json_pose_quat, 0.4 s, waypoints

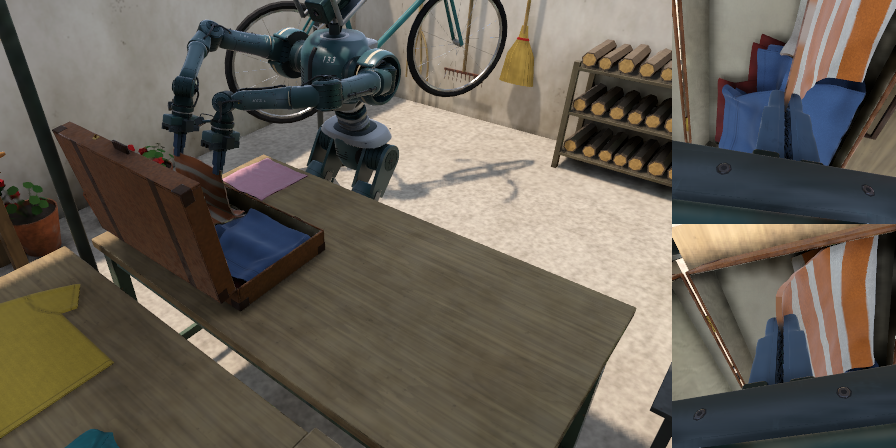R 627 -136 222, 32 2 -95, -95 -5 -32, 3. L 614 56 219, 31 2 -95, -95 -6 -31, 3. Base. Camera 1417 1344 1013, -59 -58 -56, -69 72 -2
{"right": {"position": [0.627, -0.136, 0.222], "rotation": [0.119, -0.717, 0.677, -0.111], "gripper": 0.003}, "left": {"position": [0.614, 0.056, 0.219], "rotation": [0.117, -0.719, 0.677, -0.106], "gripper": 0.003}, "base": [0.000, 0.000, 0.000]}

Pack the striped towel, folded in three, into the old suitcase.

{"right": {"position": [0.705, -0.133, 0.142], "rotation": [0.152, -0.711, 0.671, -0.146]}, "left": {"position": [0.692, 0.064, 0.139], "rotation": [0.152, -0.713, 0.671, -0.136], "gripper": 0.000}}
